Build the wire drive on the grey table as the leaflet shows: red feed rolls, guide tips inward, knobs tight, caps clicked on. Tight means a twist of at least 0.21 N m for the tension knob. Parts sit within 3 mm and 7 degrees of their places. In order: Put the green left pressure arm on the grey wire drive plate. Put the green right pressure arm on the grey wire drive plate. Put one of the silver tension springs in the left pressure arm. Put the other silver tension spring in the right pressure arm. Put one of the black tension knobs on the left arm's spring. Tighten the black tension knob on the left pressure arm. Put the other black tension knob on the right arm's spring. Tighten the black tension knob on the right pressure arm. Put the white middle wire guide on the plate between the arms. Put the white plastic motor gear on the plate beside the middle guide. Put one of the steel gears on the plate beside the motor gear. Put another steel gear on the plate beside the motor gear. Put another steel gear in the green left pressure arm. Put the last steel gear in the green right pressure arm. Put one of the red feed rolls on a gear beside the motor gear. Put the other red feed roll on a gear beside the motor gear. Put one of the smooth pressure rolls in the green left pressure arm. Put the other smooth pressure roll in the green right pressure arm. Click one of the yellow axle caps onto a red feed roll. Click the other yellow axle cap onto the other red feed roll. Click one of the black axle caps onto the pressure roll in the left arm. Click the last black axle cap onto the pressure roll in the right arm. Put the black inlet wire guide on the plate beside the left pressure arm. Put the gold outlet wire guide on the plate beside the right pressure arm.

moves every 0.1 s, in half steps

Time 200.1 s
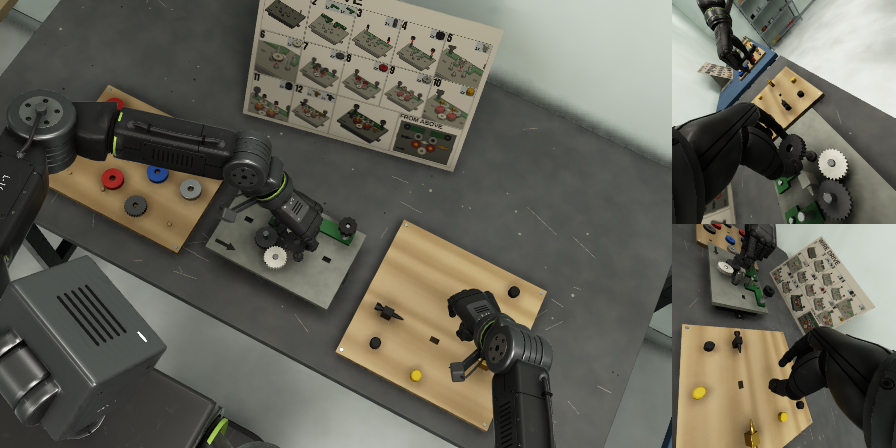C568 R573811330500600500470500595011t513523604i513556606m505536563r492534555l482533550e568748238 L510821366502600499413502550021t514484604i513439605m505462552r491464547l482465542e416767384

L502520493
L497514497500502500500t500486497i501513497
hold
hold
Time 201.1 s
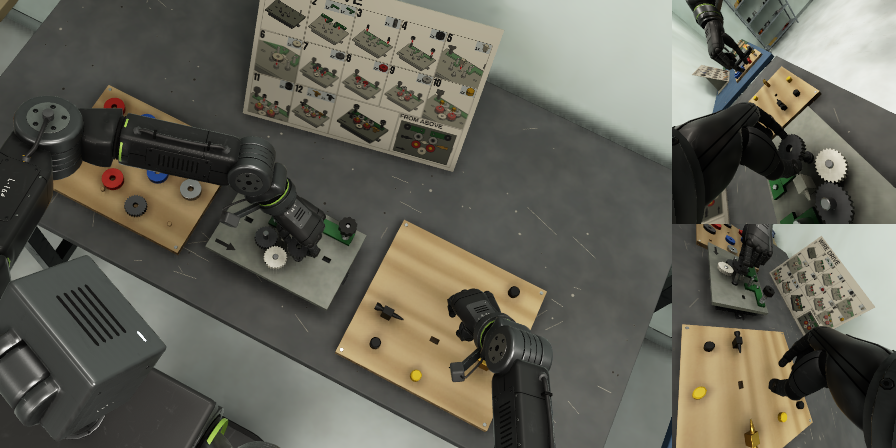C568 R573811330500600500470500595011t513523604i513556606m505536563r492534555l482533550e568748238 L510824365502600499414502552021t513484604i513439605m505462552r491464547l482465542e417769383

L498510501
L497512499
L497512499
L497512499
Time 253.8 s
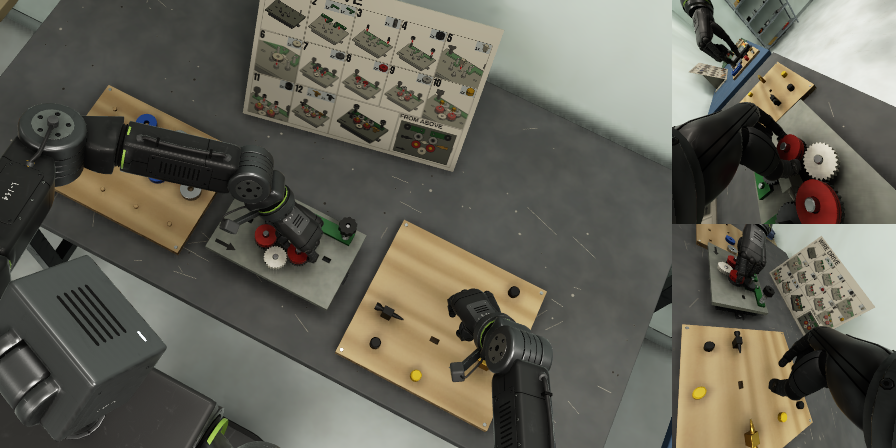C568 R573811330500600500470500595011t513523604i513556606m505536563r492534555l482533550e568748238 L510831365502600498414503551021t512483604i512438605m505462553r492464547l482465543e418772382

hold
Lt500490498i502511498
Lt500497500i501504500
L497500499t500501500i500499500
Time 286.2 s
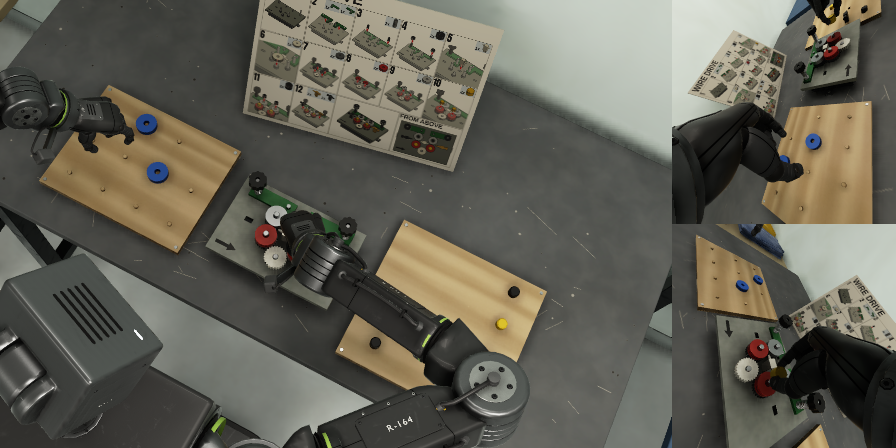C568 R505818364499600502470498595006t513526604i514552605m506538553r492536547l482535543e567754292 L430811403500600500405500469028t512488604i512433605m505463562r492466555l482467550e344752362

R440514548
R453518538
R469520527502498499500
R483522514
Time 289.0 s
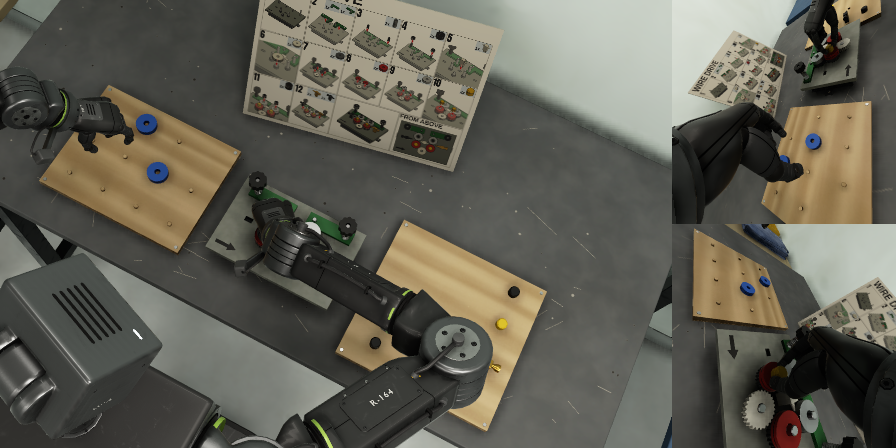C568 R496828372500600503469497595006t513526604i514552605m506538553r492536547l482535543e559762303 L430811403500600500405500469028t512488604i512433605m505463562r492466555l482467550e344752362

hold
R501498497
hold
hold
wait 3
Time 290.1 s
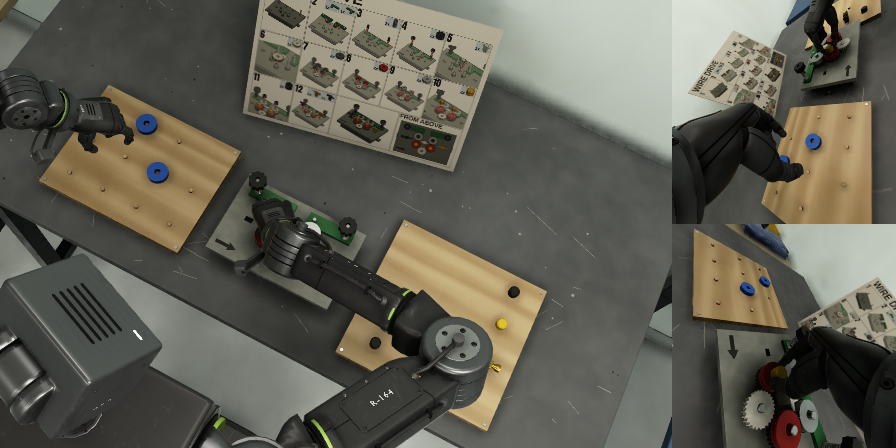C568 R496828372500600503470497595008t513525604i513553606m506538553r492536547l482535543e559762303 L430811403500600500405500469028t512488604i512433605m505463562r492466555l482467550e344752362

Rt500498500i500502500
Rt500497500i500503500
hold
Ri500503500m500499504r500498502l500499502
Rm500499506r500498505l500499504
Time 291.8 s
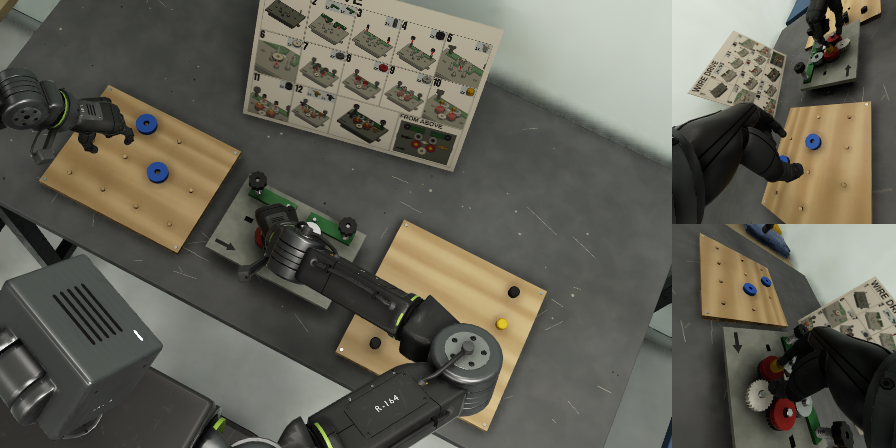C568 R497824368500600500469500595013t512521604i513557605m506536562r492534555l483533550e562760300 L430811403500600500405500469028t512488604i512433605m505463562r492466555l482467550e344752362

R501526496i499501500
R503528495
R503528495497500499500
hold
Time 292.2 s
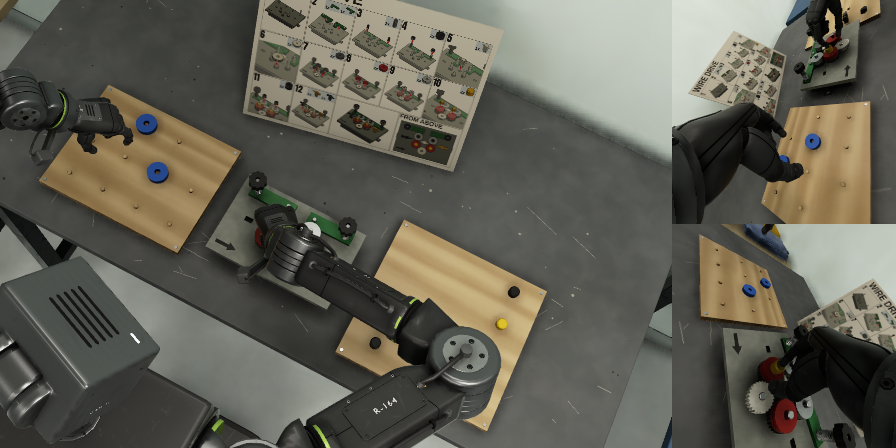C568 R497825368499600502469498595013t512521604i513556604m506536562r492534555l483533550e562761300 L430811403500600500405501469028t512488604i512433605m505463562r492466555l482467550e344752362

Ri500503501
Ri500504502
hold
R504522492i499505503
R504510492i499506503
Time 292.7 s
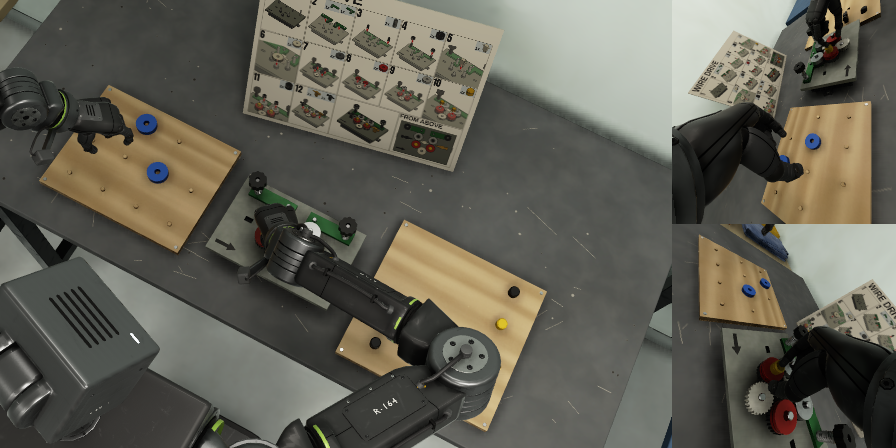C568 R497825369499600503469497595012t512521604i513556604m506537562r492534555l483533550e562761300 L430811403500600500405500469028t512488604i512433605m505463562r492466555l482467550e344752362

R506494492t500498500i499508502
R514482491i500508502
R529472491i500508501e512470486
R557466482i500502500e528456457
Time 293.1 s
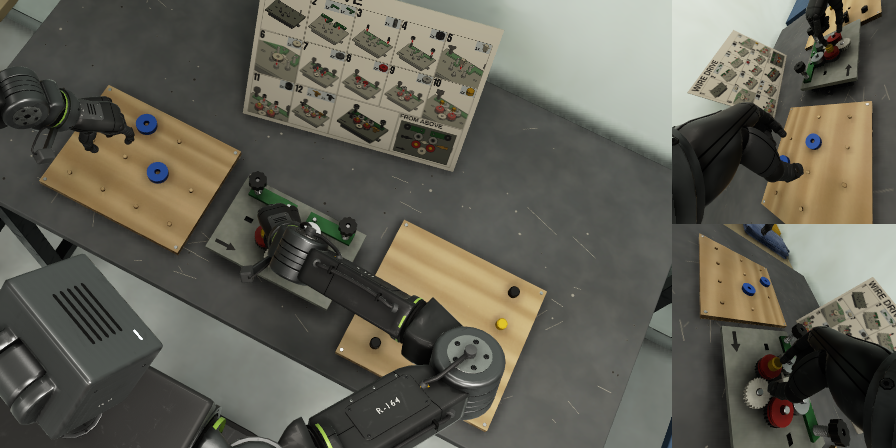C568 R498824368500600500469500595018t512519604i512563607m506537562r492534555l483533550e563759299 L430811403500600500405500469028t512488604i512433605m505463562r492466555l482467550e344752362

R587468470i500497499
R614476462i500496499
R628484460i500497499
R632490460
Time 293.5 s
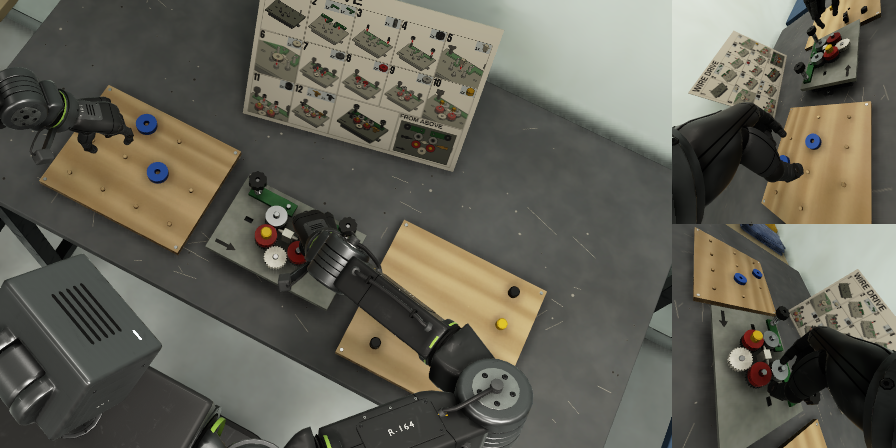C568 R515818363500600500469500595017t512519604i513561605m506537562r492534555l483533550e569752285 L430811403500600500405500469028t512488604i512433605m505463562r492466555l482467550e344752362

R635492462
R635494462
R632496460502500499500e511480417
R632498460
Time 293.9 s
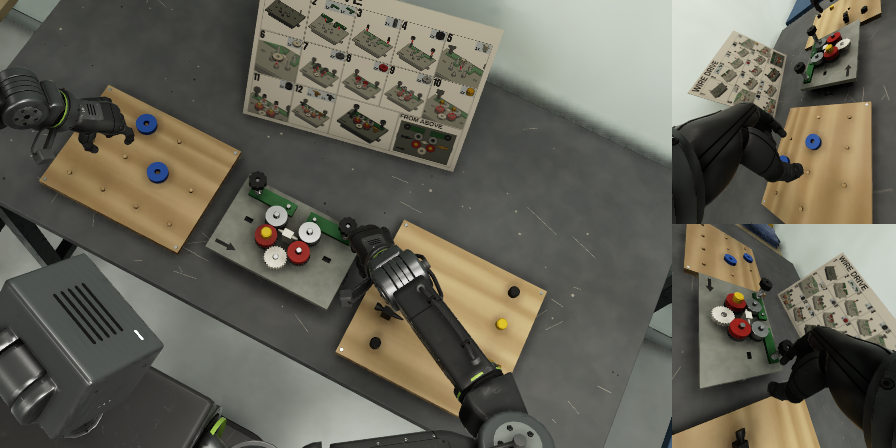C568 R535818357500600500469500595017t512519604i513560605m506537562r492534555l483533550e572749269 L430811403500600500405500469028t512488604i512433605m505463562r492466555l482467550e344752362

R634498460
R634500460
R634502460500500500500
R632508460
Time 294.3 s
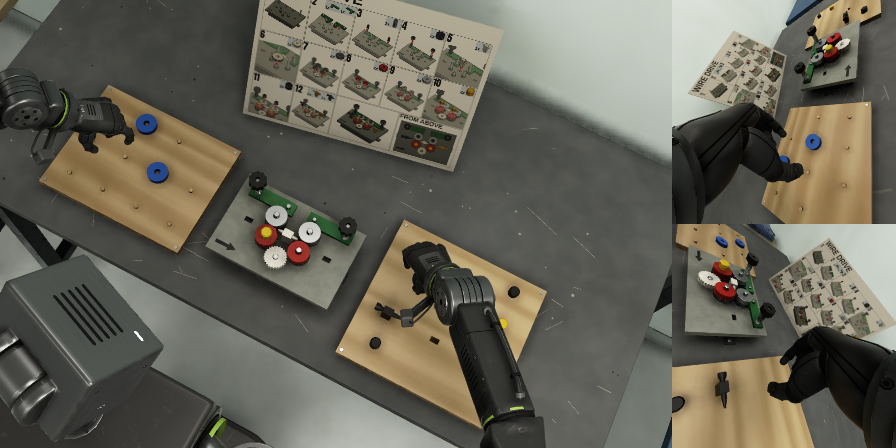C568 R557818351500600501470499595017t512519604i513560605m506537562r492534555l483533550e572749259 L430811403500600500405500469028t512488604i512433605m505463562r492466555l482467550e344752362

R632512460
R631516463502500499500
R626522462
R617530465502500499500
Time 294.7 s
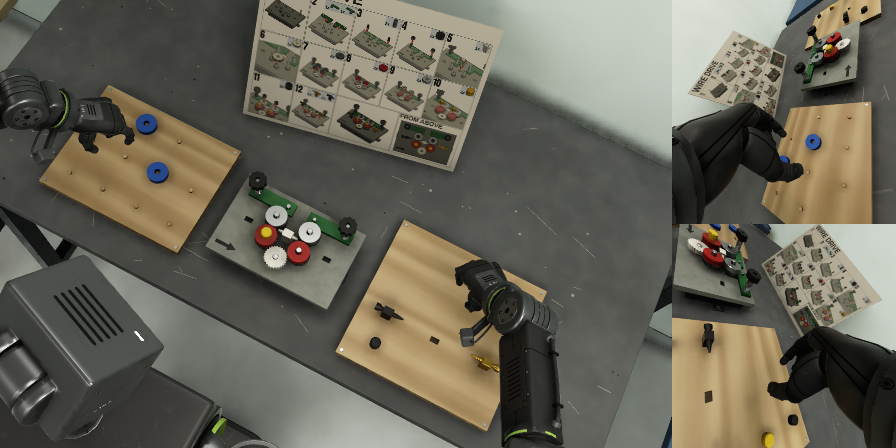C568 R579820345499600501470499595017t512519604i513560605m506537562r492534555l483533550e572751255 L431811403500600500405500469028t512488604i512433605m505463562r492466555l482467550e344752362

R605538467e502520527
R586546473e499518530
R567552479
R544554486
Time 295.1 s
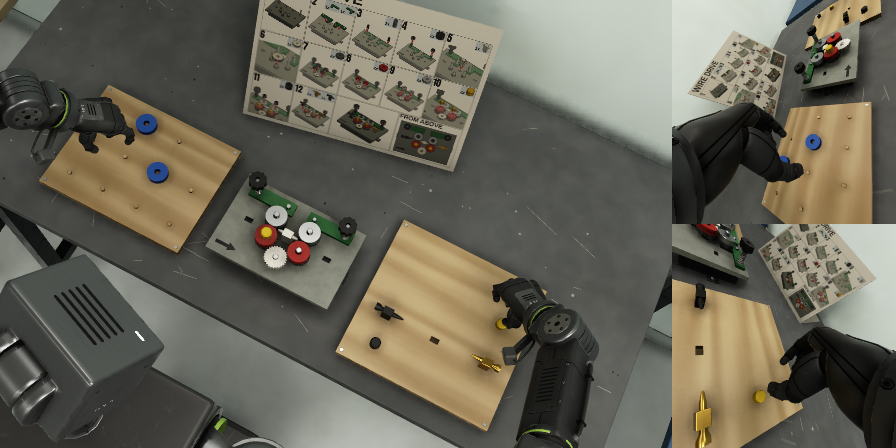C568 R597827340499600502470498595017t512519604i513560605m506537562r492534555l483533550e572755259 L431811403500600500405500469028t512488604i512433605m505463562r492466555l482467550e344752362

R527552492501500497500
R513542494
R505530496
R501520497
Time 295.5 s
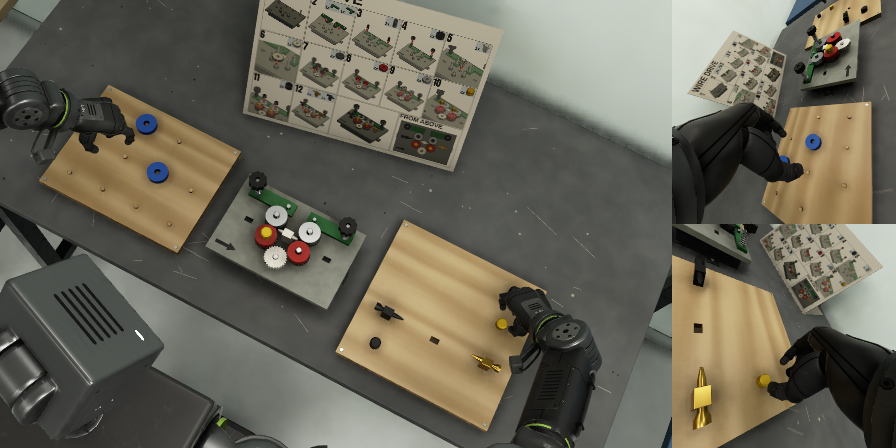C568 R601834339499600502469497595017t512519604i513560605m506537562r492534555l483533550e572759263 L431811403500600500405500469028t512488604i512433605m505463562r492466555l482467550e344751362

R499512498
hold
hold
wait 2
R497498499
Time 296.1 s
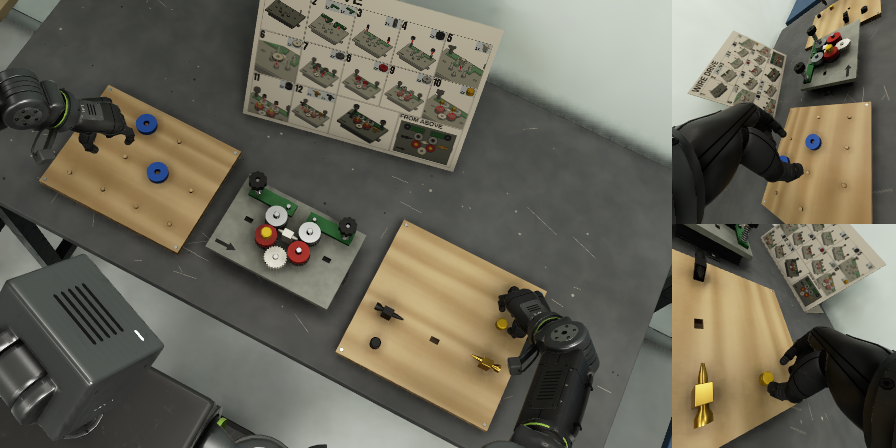C568 R601837339500600502470498595017t512519604i513560605m506537562r492534555l483533550e571760263 L431811403500600500405500469028t512488604i512433605m505463562r492466555l482467550e344751362

R498504501
R497516503
R495528504
R496536501
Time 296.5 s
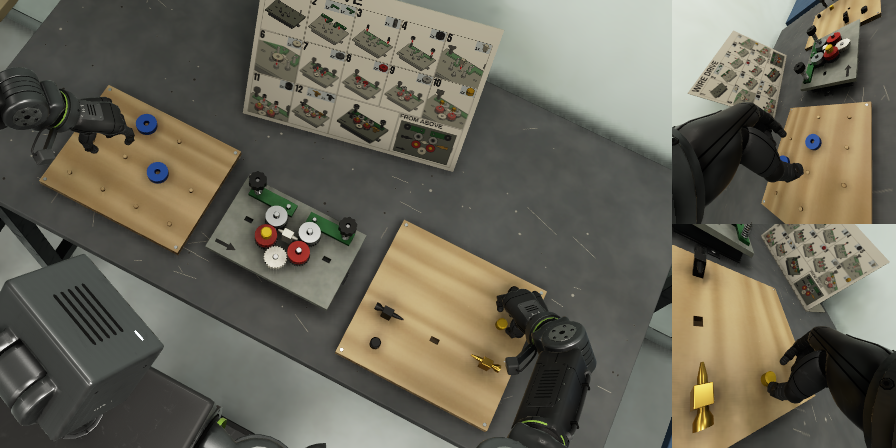C568 R601840339500600502470498595017t512519604i513560605m506537562r492534555l483533550e571761265 L431811403500600500405500469028t512488604i512433605m505463562r492466555l482467550e344751362

R497534499
R497528499
R499516498
R497508499
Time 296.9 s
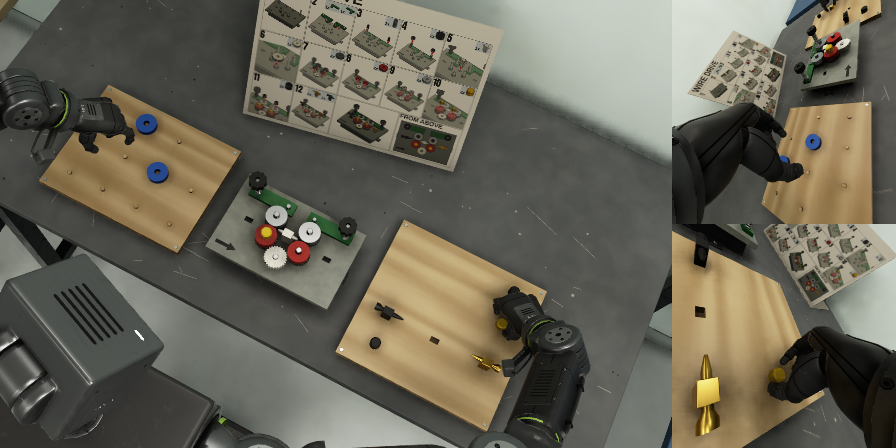C568 R601844339499600502470498595017t512519604i513560605m506537562r492534555l483533550e570764267 L431811403500600500405500469028t512488604i512433605m505463562r492466555l482467550e344751362

R497502499
hold
Rt500504500i500495500
Rt500510500i500489500
Rt500511500i501489500
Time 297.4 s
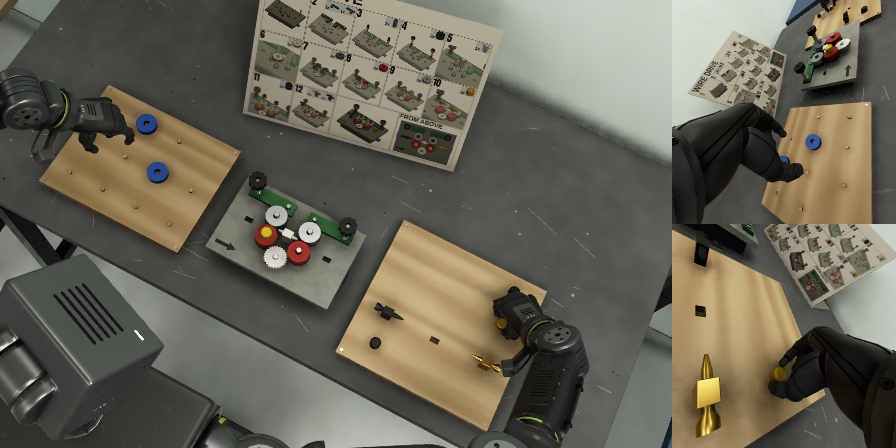C568 R601845339500600502470498595010t512523604i513555605m506537562r492534555l483533550e570765267 L431811403500600500405500469028t512488604i512433605m505463562r492466555l482467550e344751362

Rt501503499i501496499
Rt501507498i501493497m500500498r500500498l500500498
Rt501510497i501490496m500500497
Rt501510497i501491497r500500497l500500498
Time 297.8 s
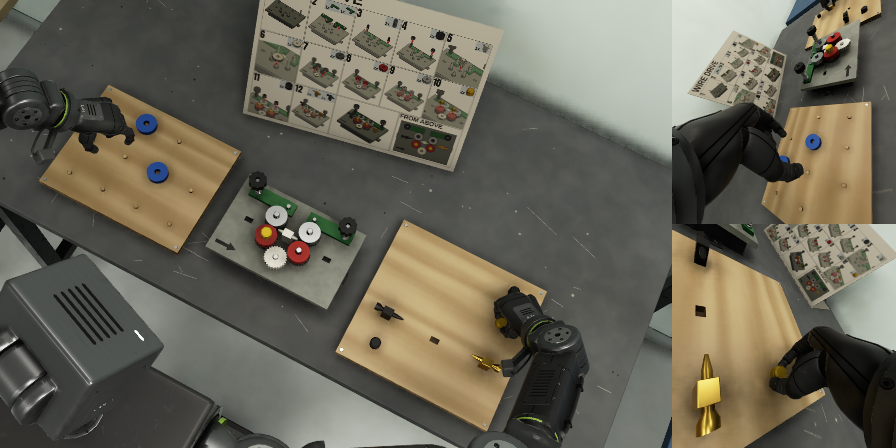C568 R601845339500600502470498595006t513525604i513552605m506537561r492534554l482533549e570765267 L431811403500600500405500469028t512488604i512433605m505463562r492466555l482467550e344751362

Rt501511497i502491497m500500497l500500498
Rr500500498
Rm500500497r500500498l501500498
Rr500500498
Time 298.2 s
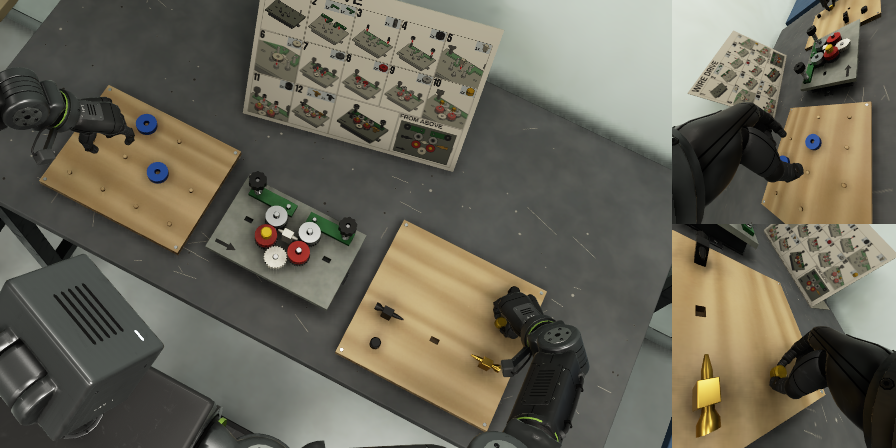C568 R601845339500600502470498595006t513526604i514552605m506537557r492533551l483533546e570765267 L431811403500600500405500469028t512488604i512433605m505463562r492466555l482467550e344751362

hold
Rm500500498r500500498l500500498
hold
R497498499
Rm500501498r499501499l500501499
hold
R497498499
hold
Rr500501499l500501499
hold
R498496501
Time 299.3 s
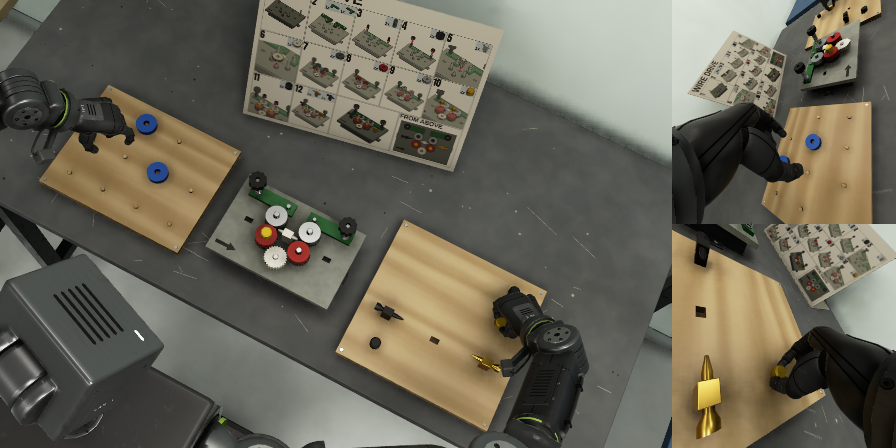C568 R600844339500600502470498595006t513526604i514552605m506538553r492535547l482535543e570765267 L431811403500600500405500469028t512488604i512433605m505463562r492466555l482467550e344751362

R497480499
R496460499
R488430502
R475410506
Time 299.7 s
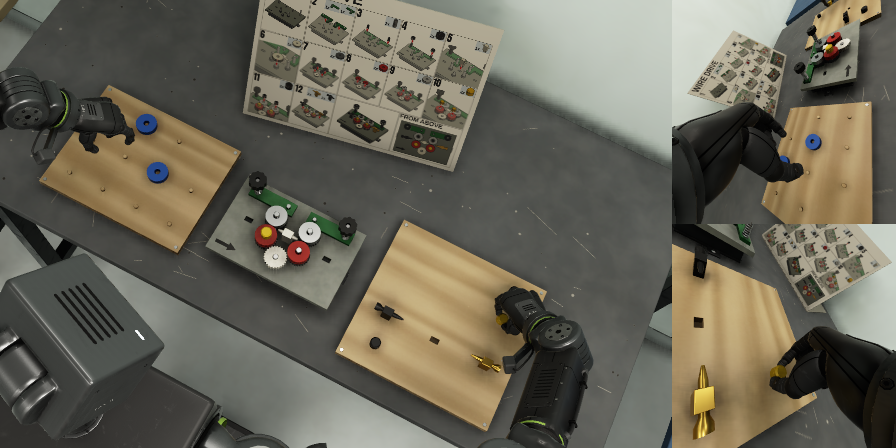C568 R599838340500600502470498595006t513526604i514552605m506538553r492535547l482535543e571762264 L431811403500600500405500469028t512488604i512433605m505463562r492466555l482467550e344751362

R450400514
R426404519
R403420526
R388438531e502466480
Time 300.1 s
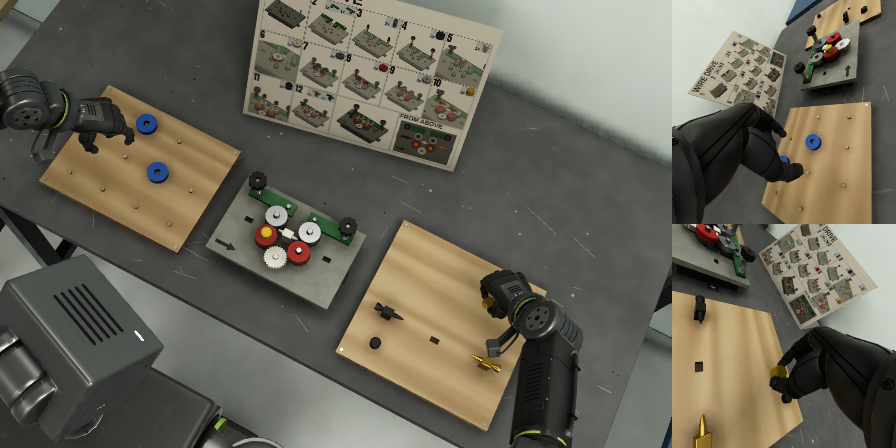C568 R588823343500600502470498595006t513526604i514552605m506538553r492535547l482535543e572754257 L431811403500600500405500469028t512488604i512433605m505463562r492466555l482467550e344751362

R378454532e502472493
R374466533
R370478535
R370486535501500502500
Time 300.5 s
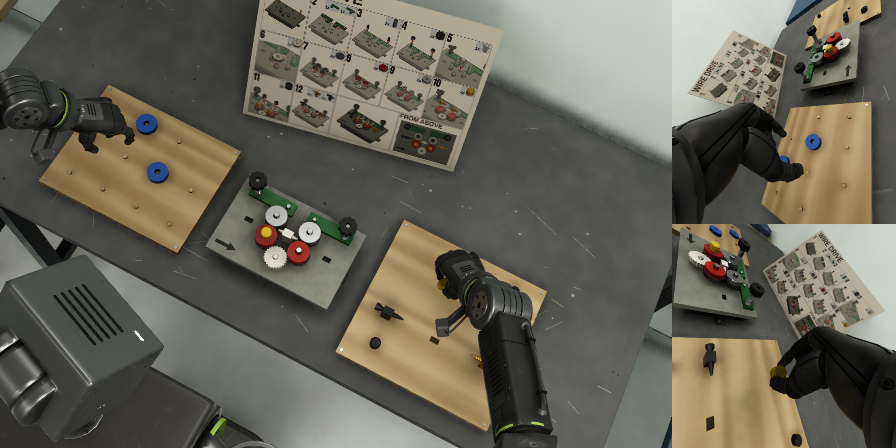C568 R570818348500600502470498595006t513526604i514552605m506538553r492535547l482535543e572750256 L431811403500600500405500469028t512488604i512433605m505463562r492466555l482467550e344752362

R369490535t502511497r500501499
R369494535
R369498535e501492563
R371500537
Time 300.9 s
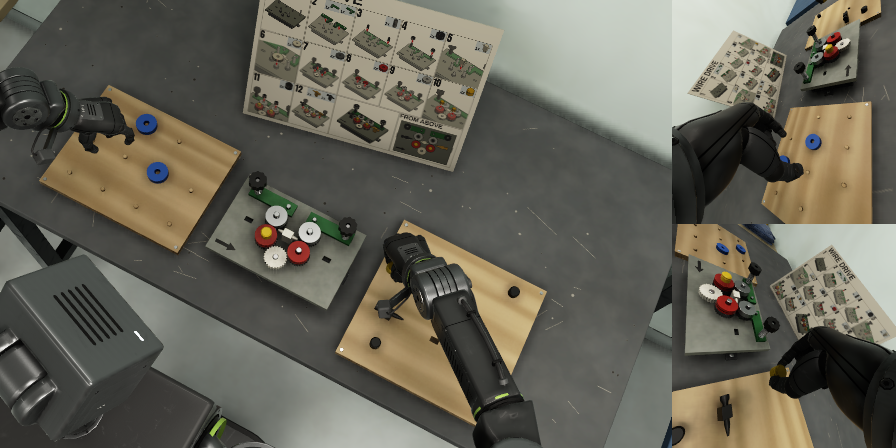C568 R546817355500600502470498595006t514526604i514552605m506538553r492536547l482535543e573749263 L431811403500600500405500469028t512488604i512433605m505463562r492466555l482467550e344752362

R373500536
R376502533
R382504531
R391506528
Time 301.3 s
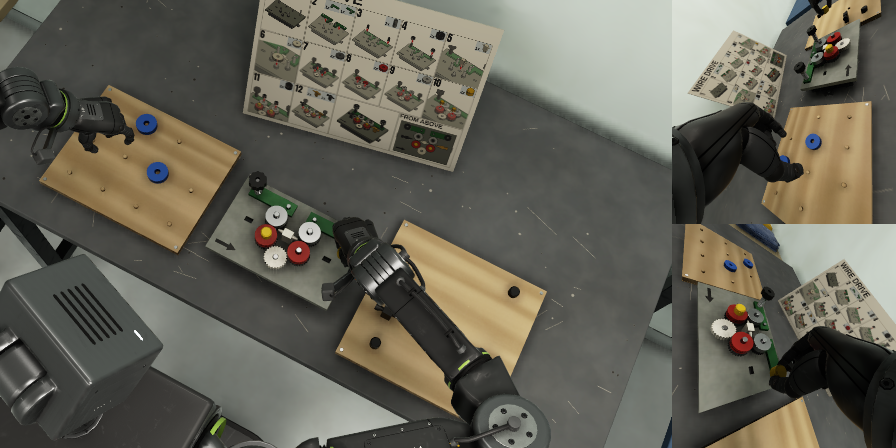C568 R526818361500600502470498595006t514526604i514552605m506538553r492536547l482535543e571750276 L430811403500600500405500469028t512488604i512433605m505463562r492466555l482467550e344752362

R405508526
R419510521
R436514516e481518554
R451518511
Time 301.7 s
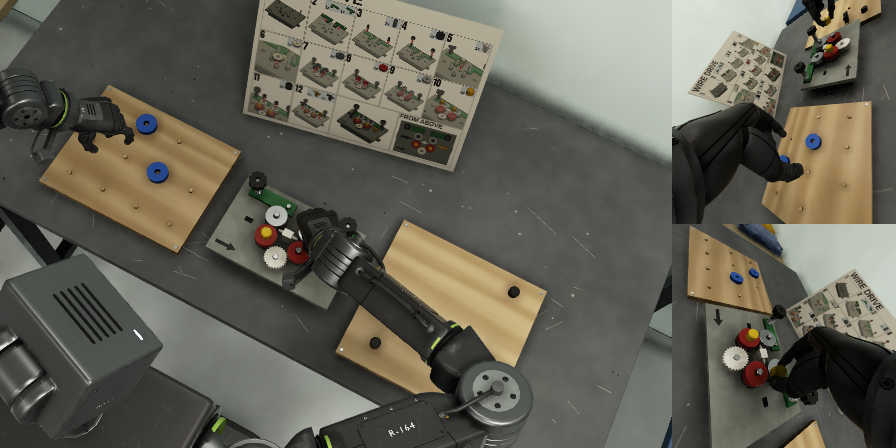C568 R513820365500600502470498595006t514526604i514552605m506538553r492536547l482535543e568754287 L430811403500600500405500469028t512488604i512433605m505463562r492466555l482467550e344752362

R470520505
R484520501
R495516497
R499512498
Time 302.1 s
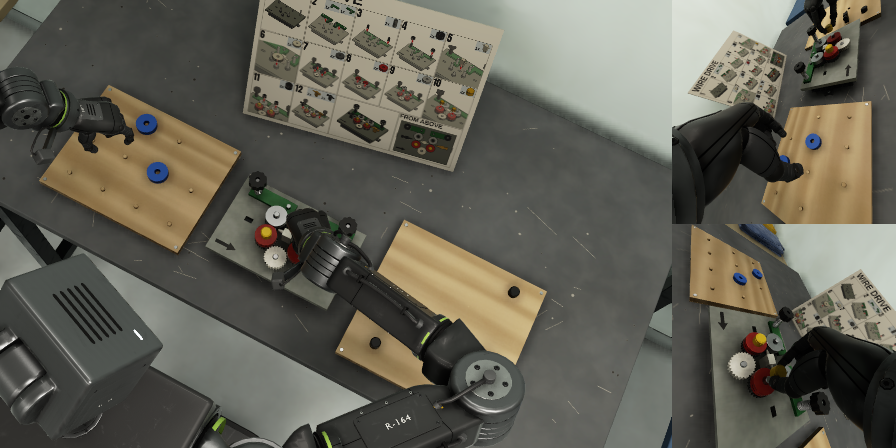C568 R510823366499600502470498595006t514526604i514552605m506538553r492536547l482535543e567756291 L430811403500600500405500469028t512488604i512433605m505463562r492466555l482467550e344752362

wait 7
R501500496
hold
hold
R501498497
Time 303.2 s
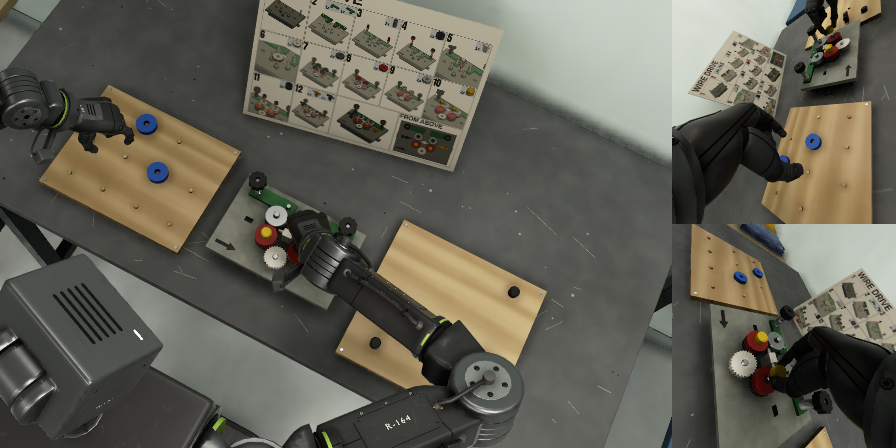C568 R510824366499600502470498595006t514526604i514552605m506538553r492536547l482535543e567757290 L430811403500600500405500469028t512488604i512433605m505463562r492466555l482467550e344752362

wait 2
R501500496
R502504493
R501508491500498500500
R501510491
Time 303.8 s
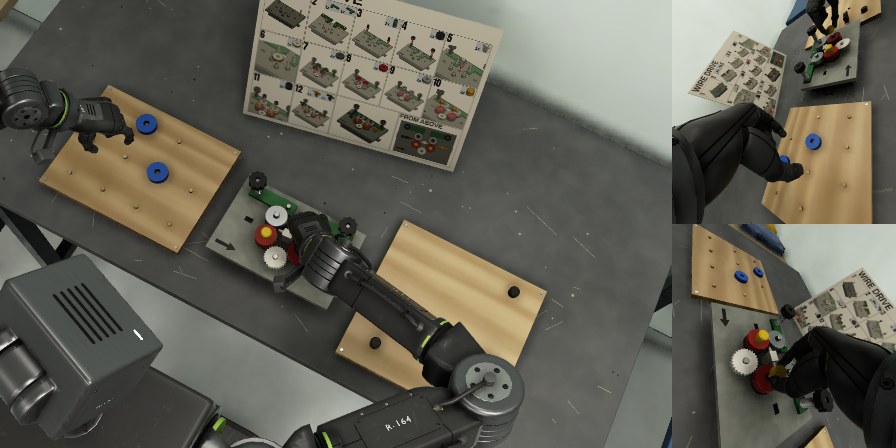C568 R510824365499600502469498595006t514526604i514552605m506538553r492536547l482535543e567757290 L430811403500600500405500469028t512488604i512433605m505463562r492466555l482467550e344752362

R500512494
R501514496
R501514497
R501514497
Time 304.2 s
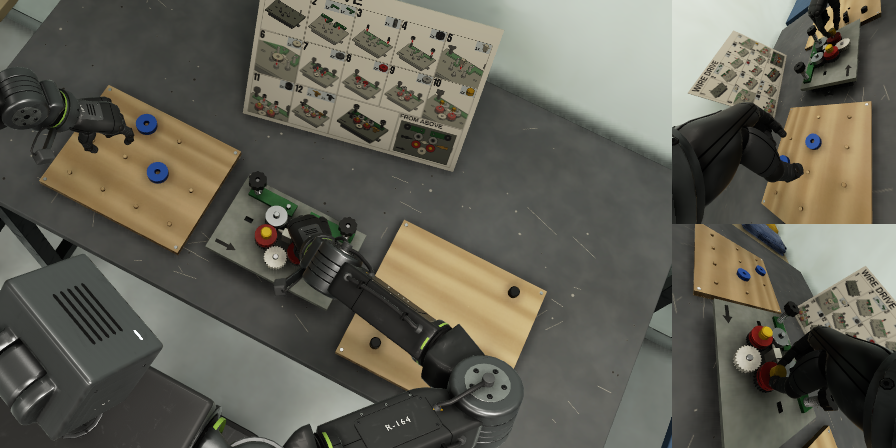C568 R510827365499600502469498595006t514526604i514552605m506538553r492536547l482535543e567758290 L430811403500600500405500469028t512488604i512433605m505463562r492466555l482467550e344752362

R499512498
R499498498
hold
hold
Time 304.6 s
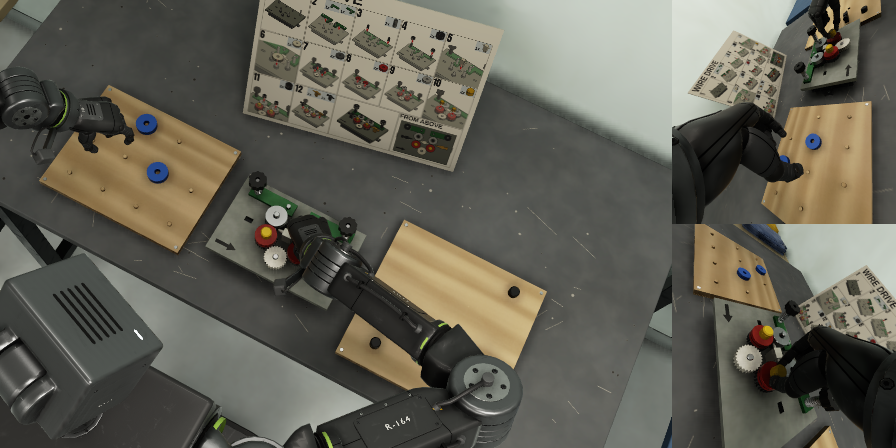C568 R510827365499600502469498595006t514527604i514552605m506538553r492536547l482535543e567759290 L430811403500600500405500469028t512488604i512433605m505463562r492466555l482467550e344752362

hold
hold
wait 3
R499500496
R499504496
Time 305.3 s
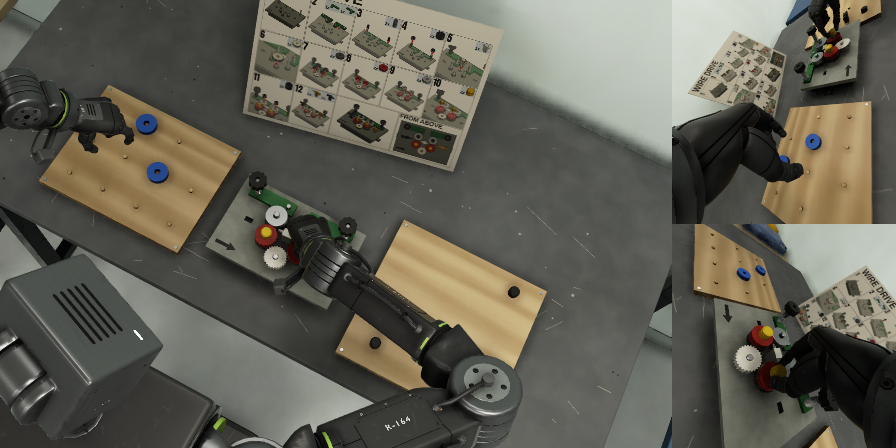C568 R510827365499600502469498595006t514527604i514552605m506538553r492536547l482535543e567759290 L430811403500600500405500469028t512488604i512433605m505463562r492466555l482467550e344752362

R499508496
R501508497t500510497
hold
hold
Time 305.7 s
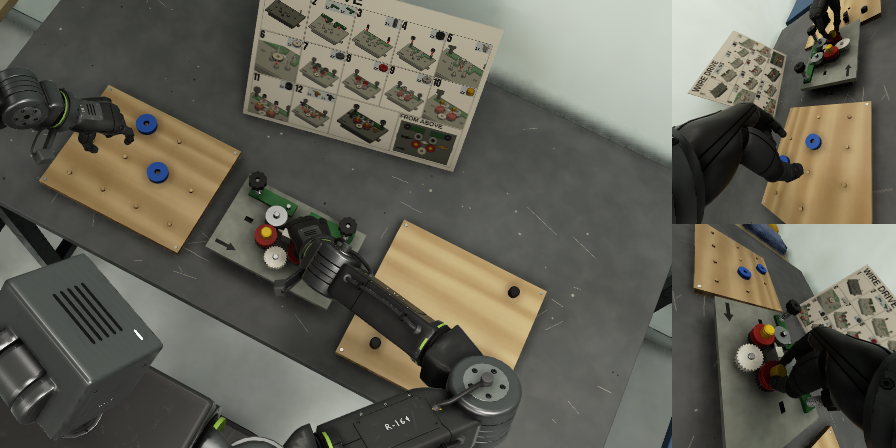C568 R510828365499600502469498595006t514527604i514552605m506538553r492536547l482535543e567759290 L430811403500600500405500469028t512488604i512433605m505463562r492466555l482467550e344752362

hold
Rt500506499i500495499
Rt500501500i500499500
Rt500499500i500501500
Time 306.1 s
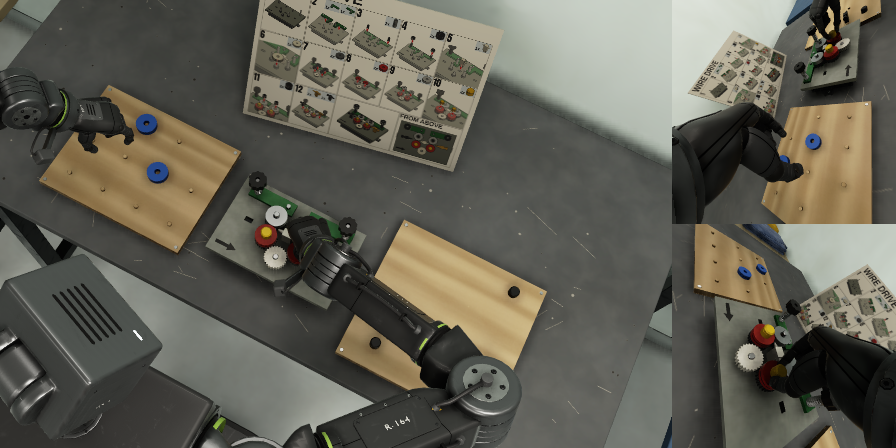C568 R510828365499600502469498595006t513526604i513553605m506538553r492536547l482535543e567759290 L430811403500600500405500469028t512488604i512433605m505463562r492466555l482467550e344752362

Rt500498500i500501500
Rt500498500i500502500
R499500498t500497500
hold
Rt500497500i500501500m500499504r500498502l500499501
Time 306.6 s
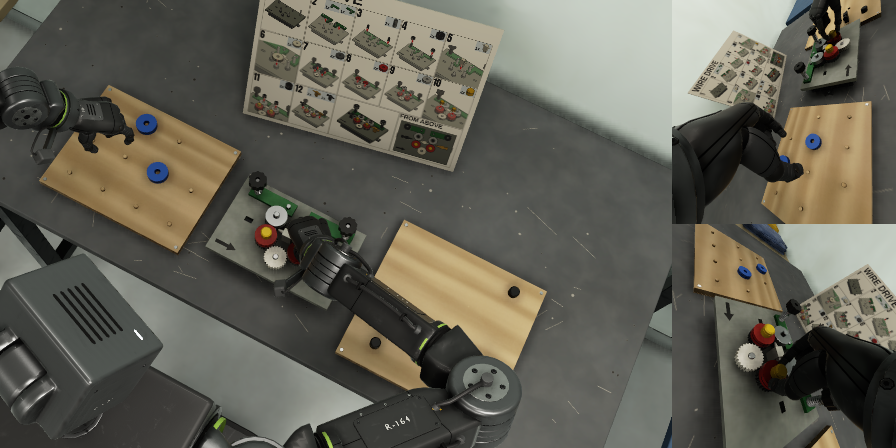C568 R510828365499600502469498595011t513523604i513556605m506538553r492536547l482535543e567760290 L430811403500600500405500469028t512488604i512433605m505463562r492466555l482467550e344752362

Ri500502500m500500505r500498505l500498504
Rm500500505r500499504l500499503
R499494498i499501500m500500505r500500503l500499505
R499482498497500499500r500501504
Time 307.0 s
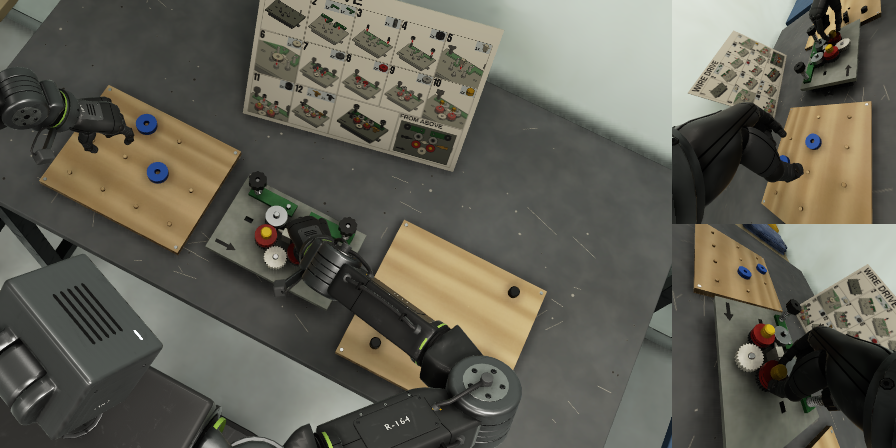C568 R510828365499600502469498595014t513521604i513558605m506537559r492534551l482533547e567760290 L430811403500600500405500469028t512488604i512433605m505463562r492466555l482467550e344752362

R501474496496500499500t499499500l501500503
R502470493m499500501r500500502
R504476486m499500501r500500501
R505486475l500500501
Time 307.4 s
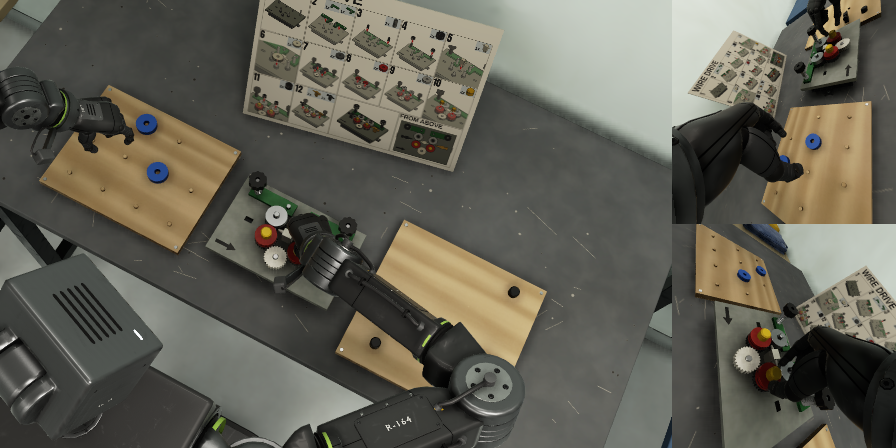C568 R510825364500600500469500595014t512520604i513558605m505537561r492534554l482533549e567757289 L430811403500600500405500469028t512488604i512433605m505463562r492466555l482467550e344752362

R508496472m500500501
R505506477r500499501
R502512487
R500518494
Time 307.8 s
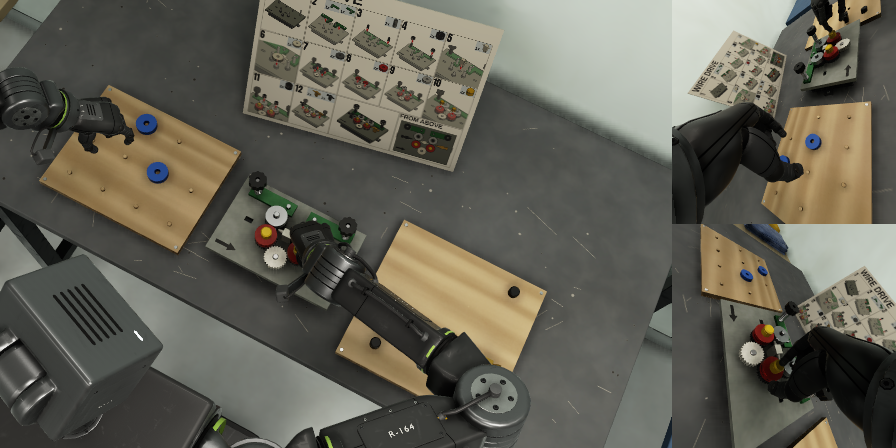C568 R511824361500600500469500595014t512520604i513558605m505537562r492534556l482533550e568757286 L430811403500600500405500469028t512488604i512433605m505463562r492466555l482467550e344752362

R501520497
R501526497
R503526497
Ri500501501
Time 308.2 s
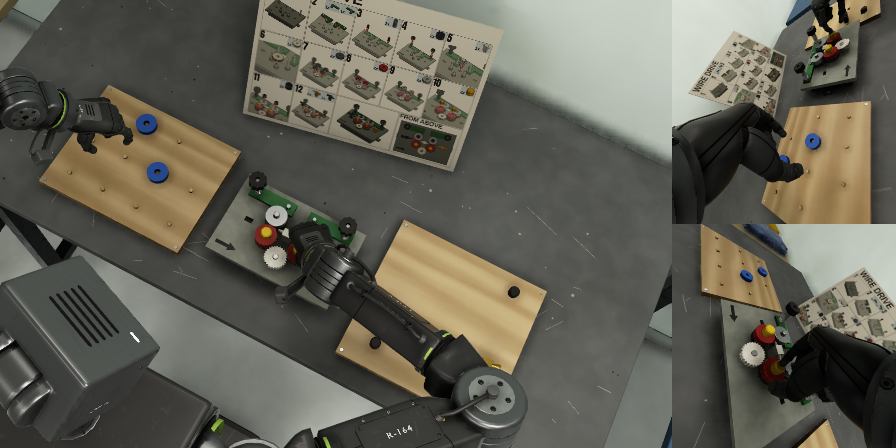C568 R511825361499600502469498595014t512520604i512557604m505537562r492533556l482533550e568758286 L430811403501600500405501469028t512488604i512433605m505463562r492466555l482467550e344752362

R505526494i500502501
hold
Ri500503502
Ri500504502
R504522492
R505510494i500505502
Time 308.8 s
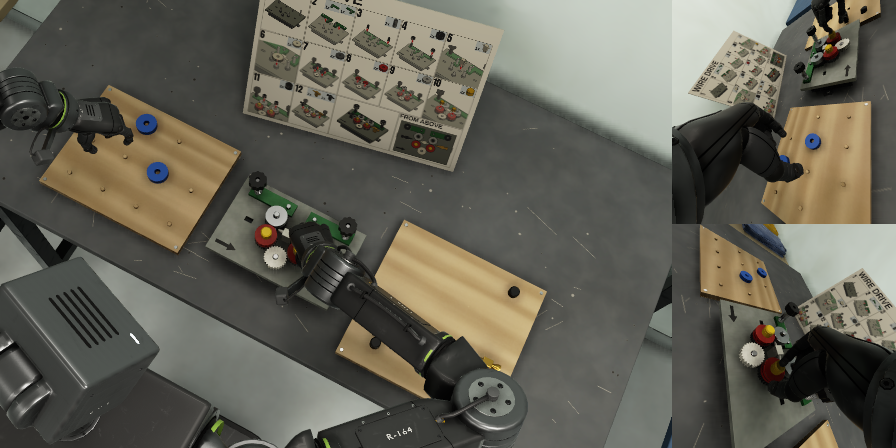C568 R511825361499600503469497595014t512520604i513557604m505537562r492533556l482533550e568758286 L430811403500600500405501469028t512488604i512433605m505463562r492466555l482467550e344752362

R505496494
R509482489
R517470482t500499500i499505501e508468485
R536464461e518464450
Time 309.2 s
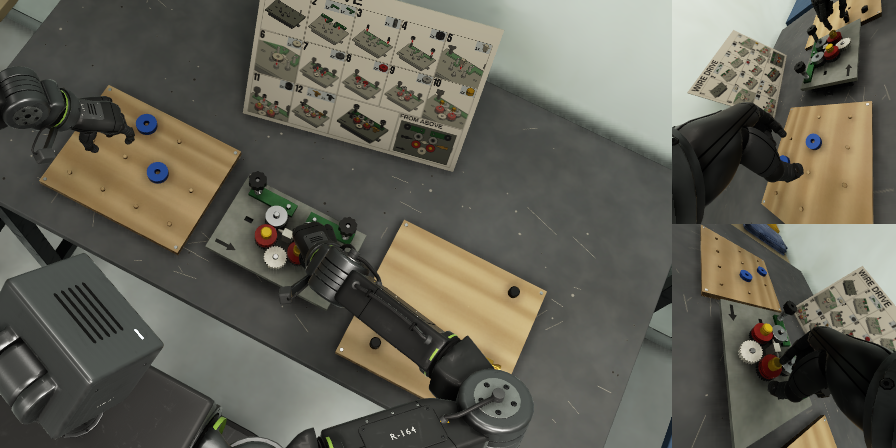C568 R513822360499600500469499595017t512520604i513562606m505537562r492533556l482533550e569756285 L431811403500600500405500469028t512488604i512433605m505463562r492466555l482467550e344752362

R560468439i500499499e520468418
R579478418e521474386
R591488408i500498499e515476369
R594500407500500500500
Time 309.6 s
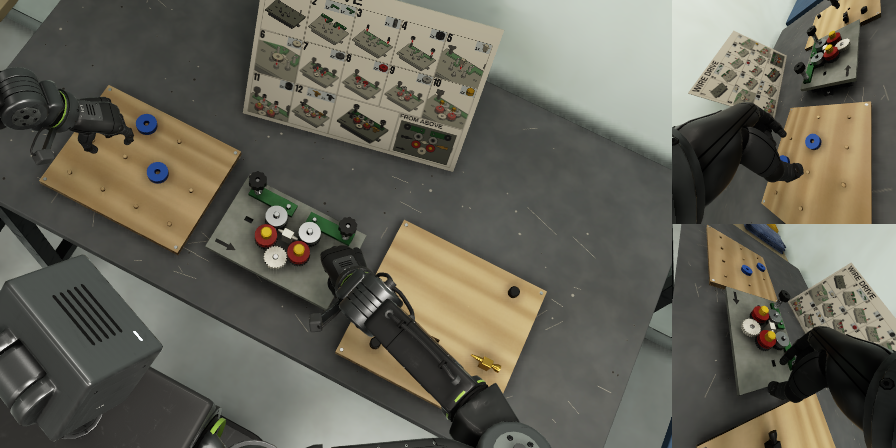C568 R526819347500600501469499595016t512519604i513560605m505537562r492533556l482533550e572751268 L430811403500600500405500469028t512488604i512433605m505463562r492466555l482467550e344752362

R595510409
R587524416502500499500
R575538426
R557552442
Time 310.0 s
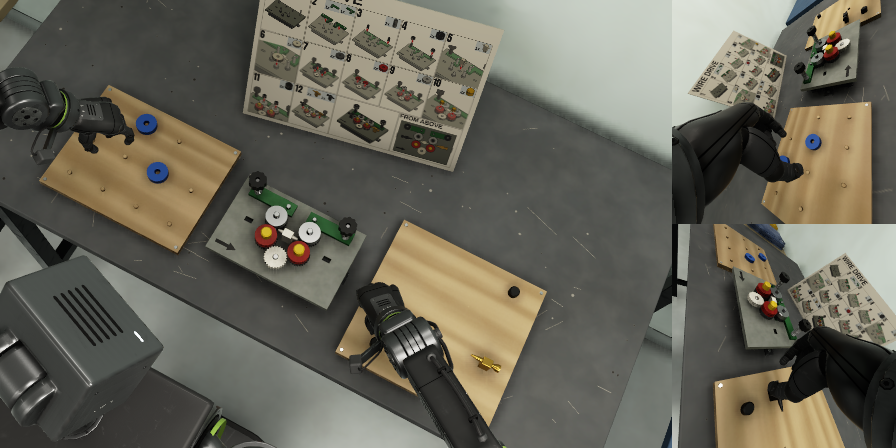C568 R540823334500600502469498595016t512519604i513560605m505537562r492533556l482533550e571751248 L430811403500600500405500469028t512488604i512433605m505463562r492466555l482467550e344752362

R541560458500502500500
R525560473
R514556485
R506544492502500499500
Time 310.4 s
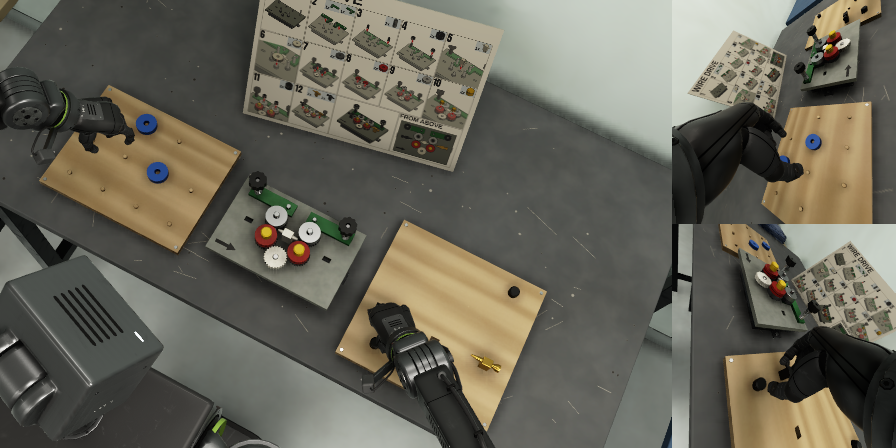C568 R544832330499600502470498595016t512519604i513560605m505537562r492533556l482533550e570752245 L431811403500600500405500469028t512488604i512433605m505463562r492466555l482467550e344752362

R501534496
R499520496
R499512498500500500500
R499506498
